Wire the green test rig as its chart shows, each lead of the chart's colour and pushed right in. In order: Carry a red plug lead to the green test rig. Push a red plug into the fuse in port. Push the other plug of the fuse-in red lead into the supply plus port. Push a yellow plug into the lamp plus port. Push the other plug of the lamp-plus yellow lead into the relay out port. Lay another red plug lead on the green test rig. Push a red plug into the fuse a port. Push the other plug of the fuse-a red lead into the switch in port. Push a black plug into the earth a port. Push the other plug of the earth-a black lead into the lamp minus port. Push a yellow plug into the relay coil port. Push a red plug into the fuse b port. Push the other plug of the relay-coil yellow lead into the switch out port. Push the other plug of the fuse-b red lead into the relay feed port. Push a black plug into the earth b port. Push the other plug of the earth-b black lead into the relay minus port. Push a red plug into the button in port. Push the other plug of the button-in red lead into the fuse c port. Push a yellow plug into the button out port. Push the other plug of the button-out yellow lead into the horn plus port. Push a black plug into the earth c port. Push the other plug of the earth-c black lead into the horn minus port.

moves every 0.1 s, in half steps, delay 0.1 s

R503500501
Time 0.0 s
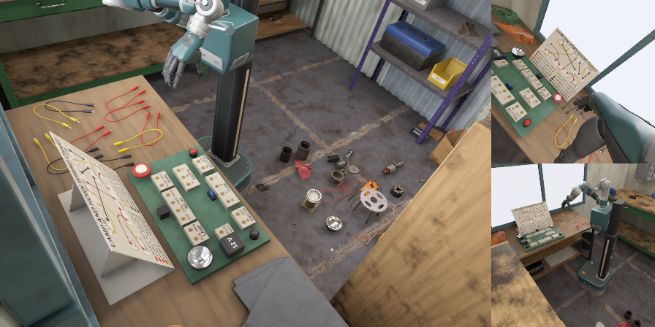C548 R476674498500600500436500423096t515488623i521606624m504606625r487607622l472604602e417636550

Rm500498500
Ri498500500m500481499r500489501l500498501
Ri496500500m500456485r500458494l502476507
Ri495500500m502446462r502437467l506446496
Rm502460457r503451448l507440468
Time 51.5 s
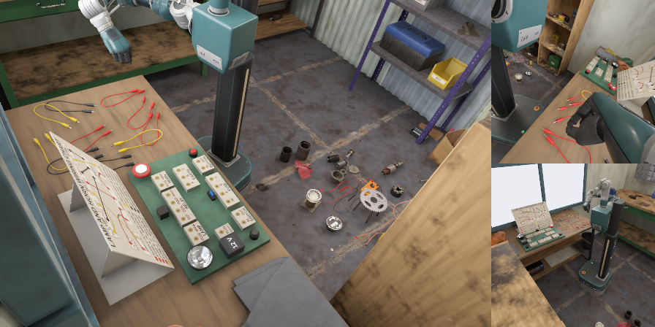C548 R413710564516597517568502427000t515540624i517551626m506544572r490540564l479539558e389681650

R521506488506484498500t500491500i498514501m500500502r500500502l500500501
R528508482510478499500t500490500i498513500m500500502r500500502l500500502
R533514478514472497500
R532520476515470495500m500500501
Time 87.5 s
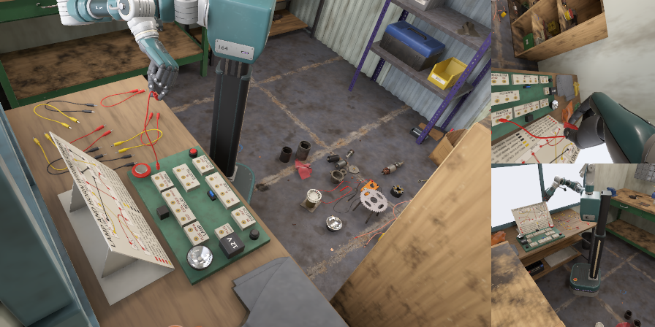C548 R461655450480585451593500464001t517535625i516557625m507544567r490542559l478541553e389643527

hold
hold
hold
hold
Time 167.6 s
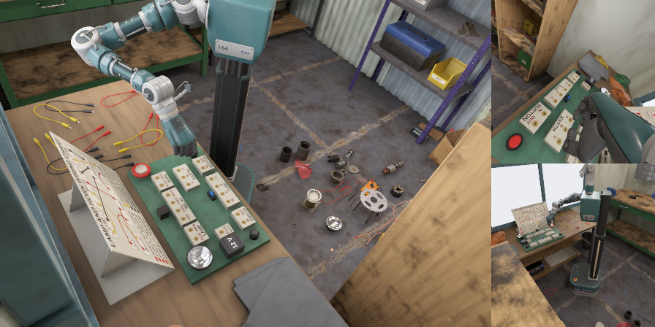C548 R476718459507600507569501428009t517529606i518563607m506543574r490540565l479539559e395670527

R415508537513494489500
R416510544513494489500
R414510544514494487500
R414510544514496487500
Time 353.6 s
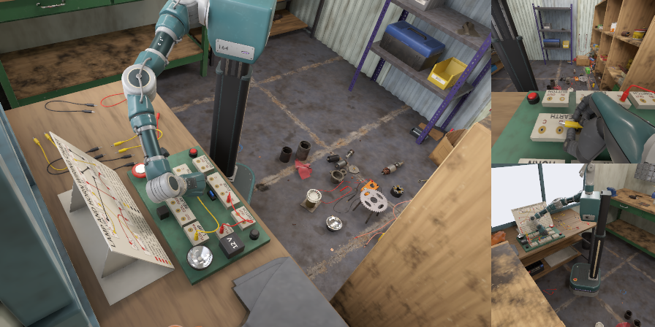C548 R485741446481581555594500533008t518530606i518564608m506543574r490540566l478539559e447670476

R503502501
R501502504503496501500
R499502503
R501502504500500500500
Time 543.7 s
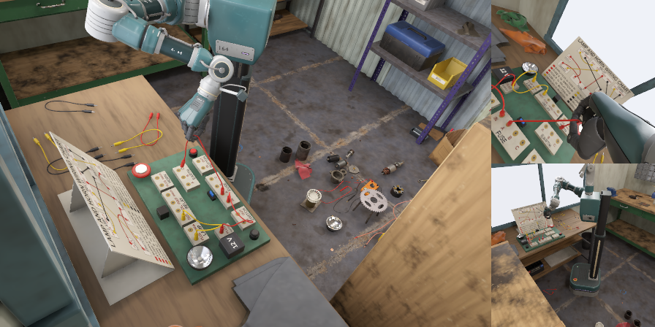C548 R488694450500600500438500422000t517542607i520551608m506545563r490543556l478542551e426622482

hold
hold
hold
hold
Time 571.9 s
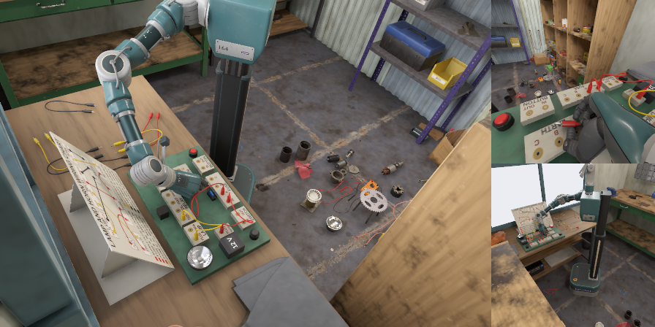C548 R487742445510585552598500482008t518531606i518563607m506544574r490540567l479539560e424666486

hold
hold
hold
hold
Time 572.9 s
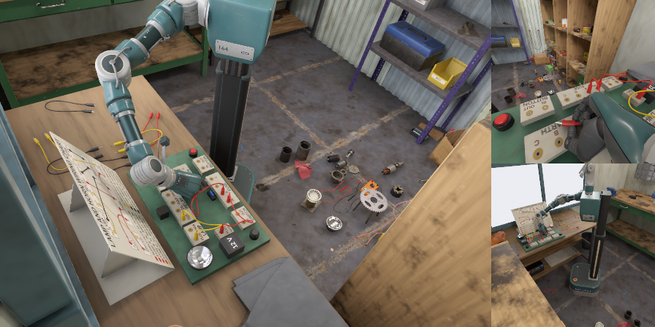C548 R487742445510585552598500481002t518534606i518560608m506544574r490540567l479539560e424666486

R501502504t501503498i501496498m500500498r500500498l500500498
Rt501507496i501493496m500500497r500500497
Rt501508497m500500497r500500497l500500497
R503502503i501493497m500500497r500500497
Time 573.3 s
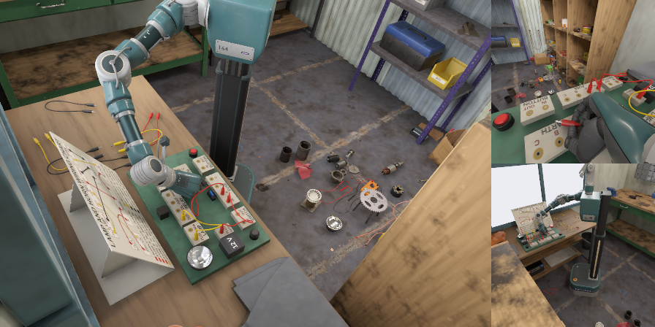C548 R487742445510585552598500482001t518535606i519557607m506544572r490540565l479539558e424666486

Rm500500497r500500497l501501498
Rm500500497r500500497l501501498
Rm500500497r500500497l500501498
hold
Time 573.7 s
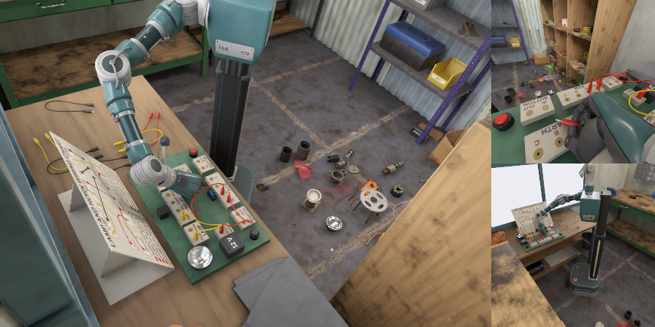C548 R487742445510585552598500481000t518535606i519557607m506544567r490540560l479540554e424666486

Ri501493497m500500497r500501497l500500498
hold
Rt500507496m500500497l500501498
R503500501
Rm500501499r499501499l500501499
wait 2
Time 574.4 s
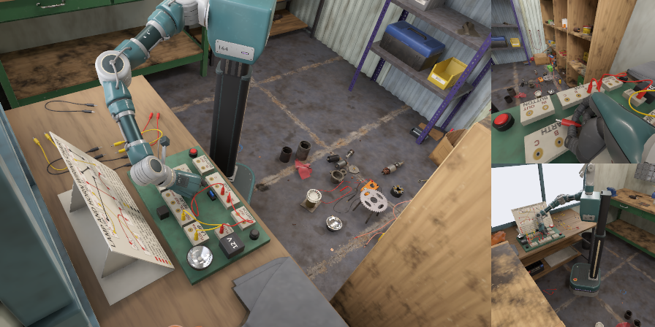C548 R487742445510585552598500482000t518535606i519557607m506544563r490541557l478541552e424667486

R501496504r500501499
R501492504
R501484502
R502478499
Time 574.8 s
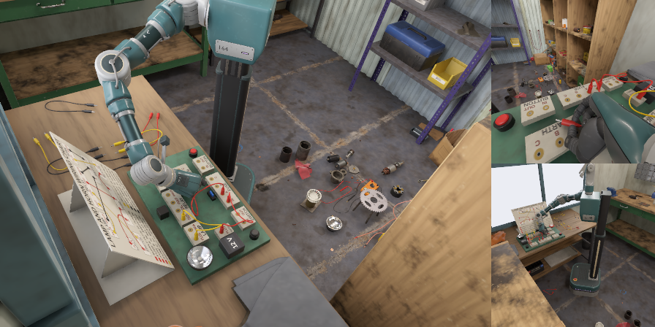C548 R487741445510585552598500482001t518535606i519557607m506545563r490542556l478542551e423666486

R502470499
R504468501
R504478501
hold
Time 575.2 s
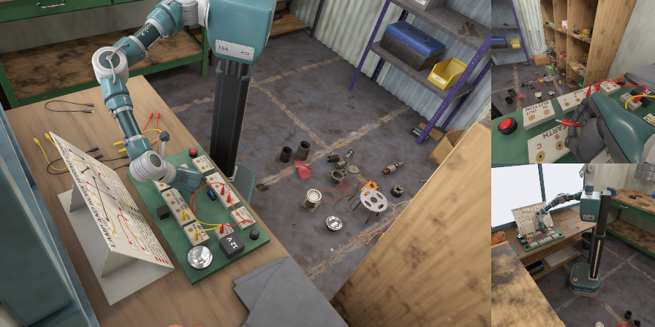C548 R487736445510585552598500482000t518535606i519556607m506545563r490542556l478542551e422664486

hold
R502488506498500501500t501509496i502491496r500501500
R503476509494502500500t501510495i502490495
R503456514486504503500t501511495e465464516
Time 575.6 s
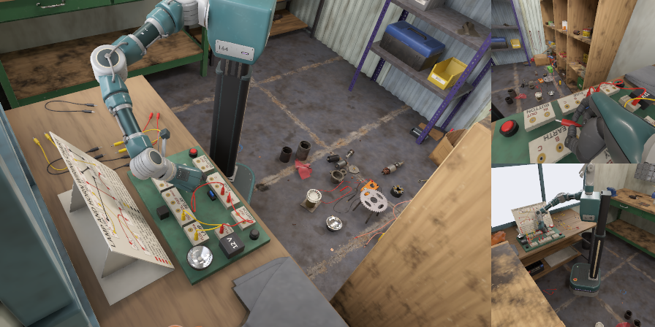C548 R488734445510585551598500481000t518535606i519556608m506545563r490543556l478542551e421663486

R502444518482504504500i502490494
R505436515479506505500
R509440514479506505500
R511444513477506506500e468452524
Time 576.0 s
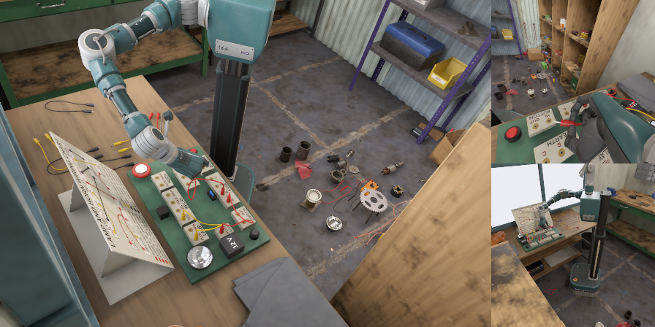C548 R488721448508592537597500477000t518535607i524556608m506545563r490543556l478542551e411652492

R514450516473508507500t501510495i497491495
R521454512472508510500t501507496i496494497m500500499r500500499l500500499
R530458507470508510500t501505497i497495497
R542458500468508511500e503440497
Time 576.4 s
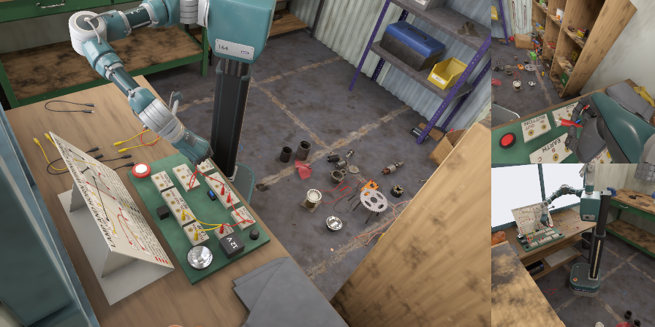C548 R492712449504598518596501472000t518535606i519556608m507545562r490543556l478542551e407641495

R549460496466508512500t500506497i500494496
R557462493466508512500
R560466490466508512500
R561474486466508512500i502493496
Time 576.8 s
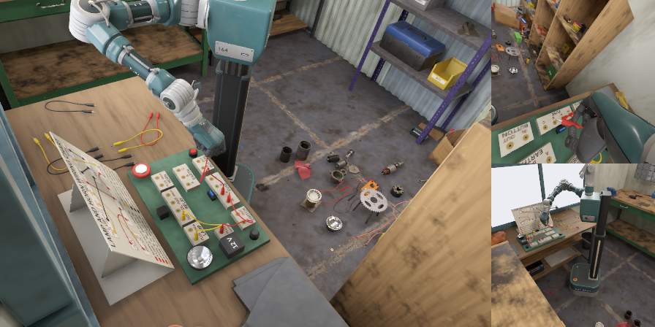C548 R502705446496600494594502466000t517535606i519556608m507545562r490543555l478542550e413628491

R559478480466508512500
R554486478468508511500t500507497
R549494475466510512500i501492496
R546504474467510514500t500508496i501492495
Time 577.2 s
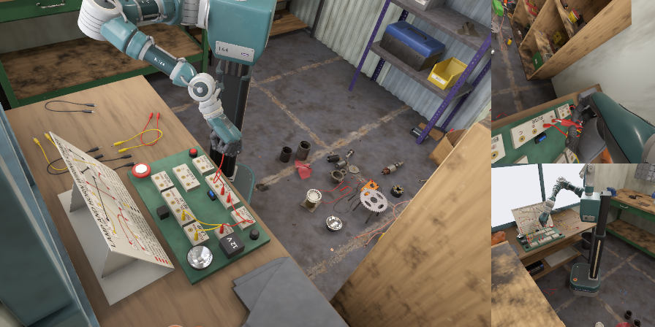C548 R511701441488596474592501461000t517535606i520556608m507545562r490543555l478542550e420624486

R545508472467508515500t500509496i501491494
R546514467468508517500t500510495i501490494
R545520466467508515500i500489493
R543526464467508515500t500511494i499490493
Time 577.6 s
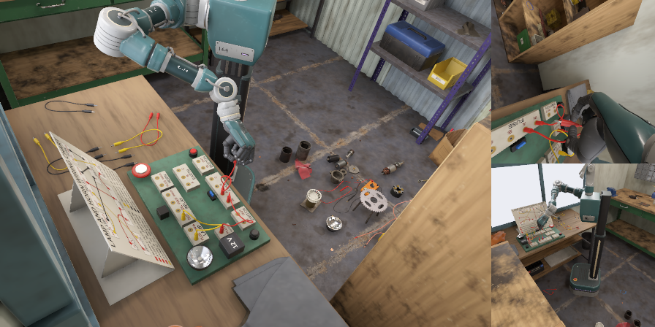C548 R521704433474584452589501455000t516535606i524555608m507545562r490543555l478542550e435631475

R538530464468508517500i497491494
R536534464468508517500
R533536468467508515500t503510496i502489493
R526536466470508512500
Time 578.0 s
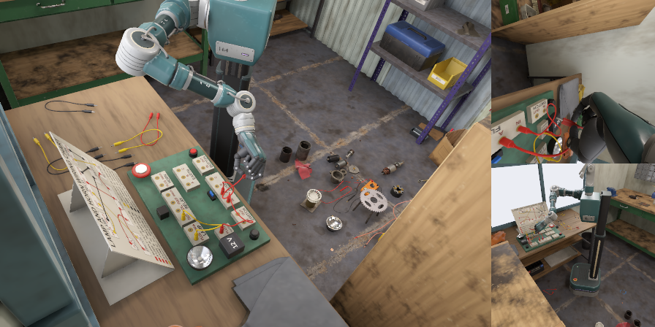C548 R527709426464570439586501450000t515536606i519556608m507545562r490543555l478542550e446638471

R519536464475510506500e540568495
R509542459480510503500t501508496i502490493
R500550458483510499500
R498556463485510499500t501510495i502488492e517578511
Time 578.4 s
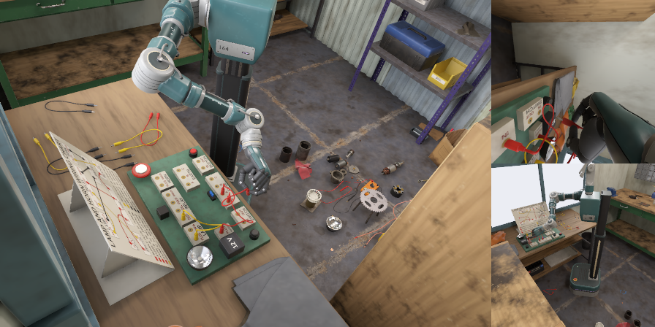C548 R530717417456558431583496444000t516536606i519556608m507545562r490543555l478542550e456650469

R500558470487510498500
R502554480491506499500
R503542484t501508496i498492495
R502524482t502508496i497494496e506526506
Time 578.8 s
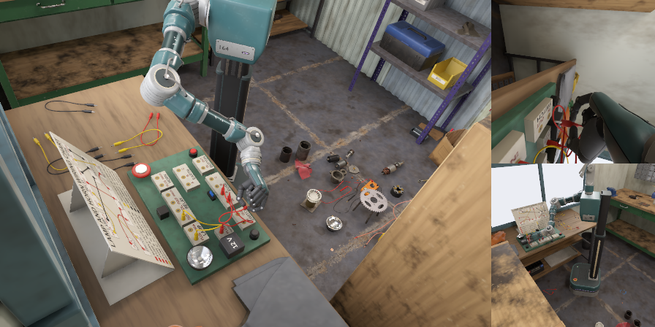C548 R530728411453553430579491440000t515536606i523555608m507545562r490543555l478542550e460664471

R504508480t502504498i497497497
R504502486i499495497
hold
hold
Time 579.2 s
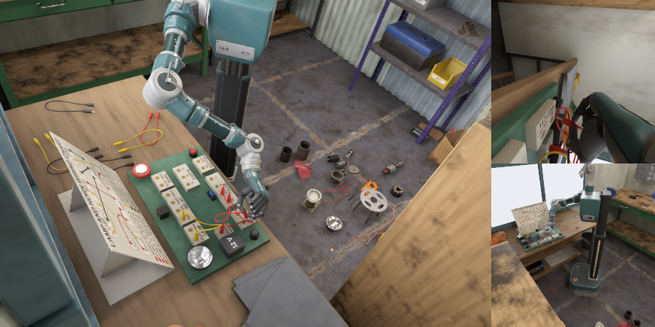C548 R530730407453553430579491440000t516535606i519556608m507545562r490543555l478542550e461667472

hold
R501498502
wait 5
R498500501
hold
hold
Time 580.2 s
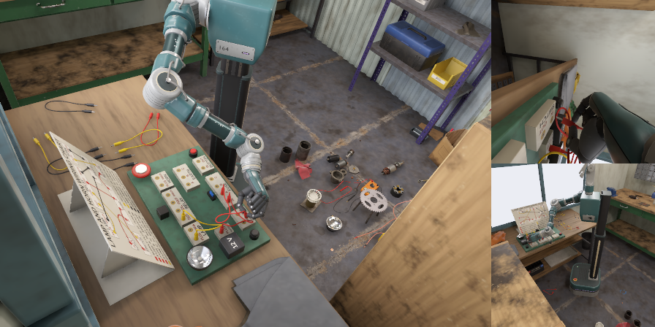C548 R530730407453553429579491440000t516535606i519556608m507545562r490543555l478542550e461667472

hold
R501500502495500504500t501506498i502493496e500516506
R501500502491500505500
R499502503490500508500e501526510
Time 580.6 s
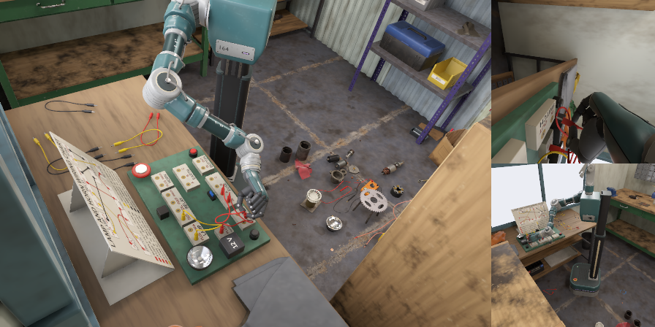C548 R530730407453552429580491440000t516535606i519556608m507545562r490543555l478542550e461668472

R501500502492502507500t500506497
R498502501494502506500
R500500500493500504500
R499502498
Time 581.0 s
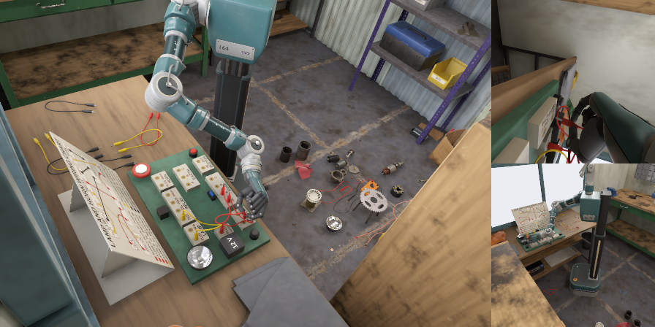C548 R529730407450546427579491440000t516535606i520556608m507545562r490543555l478542550e462672474

R499500496
R498500494
R497500492
R499500492t503507497e497512503
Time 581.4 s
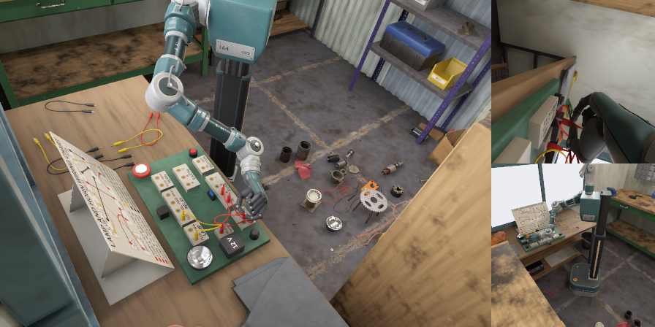C548 R529730406449544426580491440000t515535606i520556608m507545562r490543555l478542550e462672474

R499500492
hold
hold
R501500502
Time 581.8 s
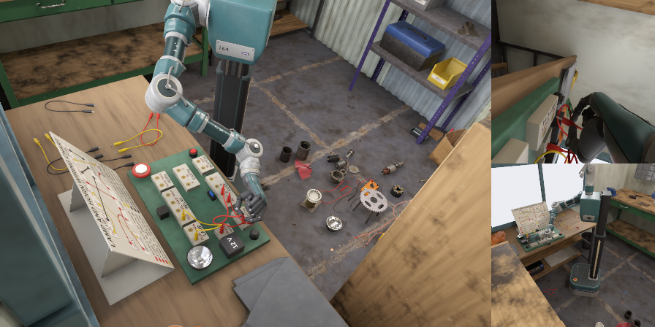C548 R528731404449544426580491440000t517535607i520556608m507545562r490543555l478542550e461673474

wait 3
R503500503
R504500505
R504500505
R502500506
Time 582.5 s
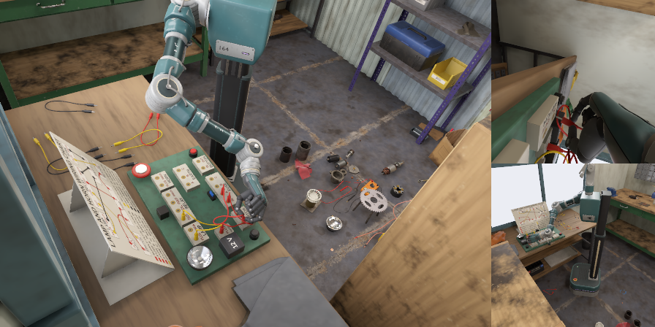C548 R529731405449544426580491440000t517535607i520556608m507545562r490543555l478542550e462674474

R502502506
R502502506
hold
R501500504
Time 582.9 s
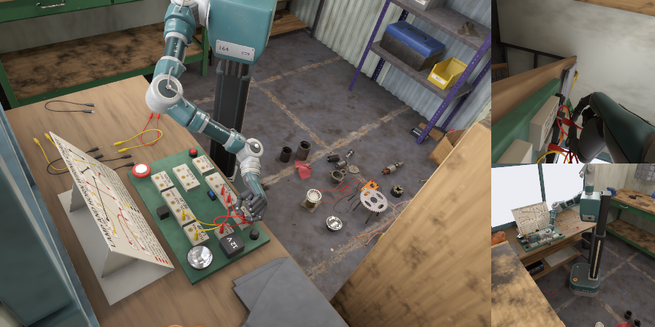C548 R529731405449544426580491440000t517535607i520556608m507545562r490543555l478542550e462674474

R501502504
R501502502
R502502499
R502502499
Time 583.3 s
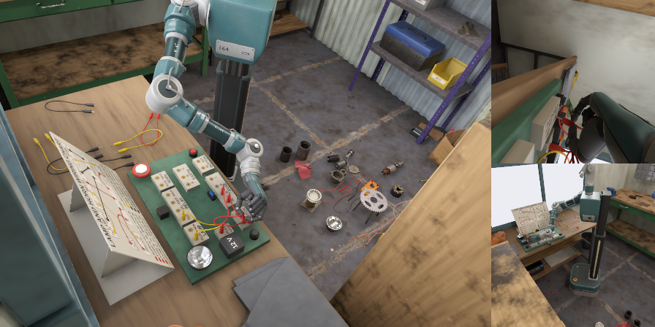C548 R529732406449544426580491440000t517535607i520556608m507545562r490543555l478542550e462674474

R503502501
R501504504
Rt502508496i500493496
R501506502t502509495i500492495
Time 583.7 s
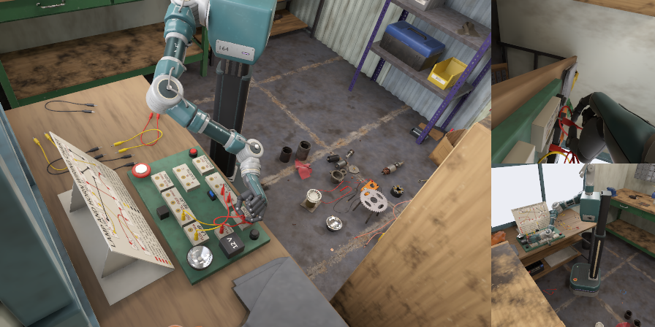C548 R529732406449543425580490440000t516535607i520556608m507545562r490543555l478542550e462675475

R501498502t502511494i501490494
hold
hold
hold
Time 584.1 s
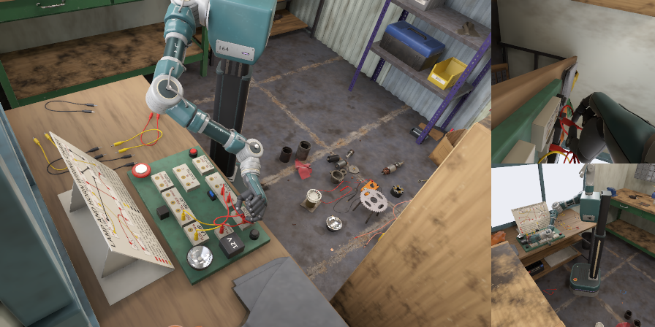C548 R529732406449544426580491440000t517535606i519556608m507545562r490543555l478542550e462675475

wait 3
R499498503
hold
R497498503
hold
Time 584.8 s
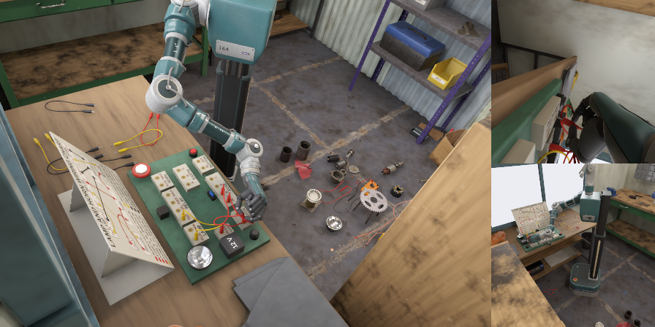C548 R529732406449544426580491440000t517536606i519556608m507545562r490543555l478542550e462675475

R499500503
hold
R501502502
R501504502
hold
